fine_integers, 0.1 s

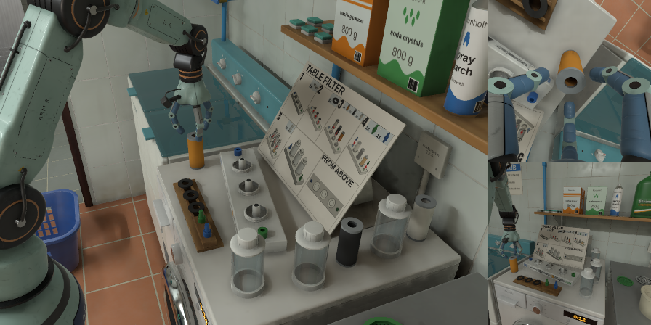R 395 302 117, 0 0 -100, 0 100 0, 59, tips 0 -38 146, 33 19 147, -32 18 147. Base. Camera 169 -694 659, 29 79 -54, 94 -35 0
39533,30244,11657,6,-31410,9,5941,0,-3821,14625,3277,1890,14666,-3216,1843,14665,0,0,0

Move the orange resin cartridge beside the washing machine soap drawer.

39453,30301,9541,8,-31422,1,5977,0,-3818,14630,3249,1935,14673,-3253,1852,14672,-11,24,0
